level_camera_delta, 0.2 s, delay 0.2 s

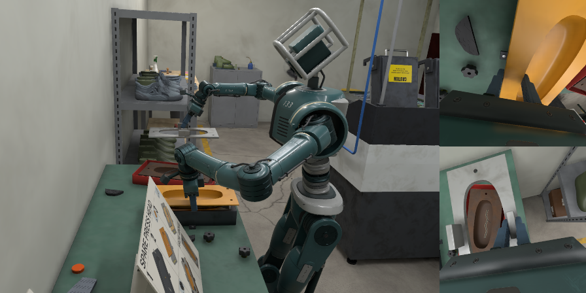R -149 476 1749, -49 87 -7, -13 0 99, 14. L -56 603 1184, 13 96 25, -12 -24 96, 36. Base. Camera 697, 2 31 95, 100 -6 0

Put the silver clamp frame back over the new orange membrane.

R501498500499500500486 L491499500501500500491
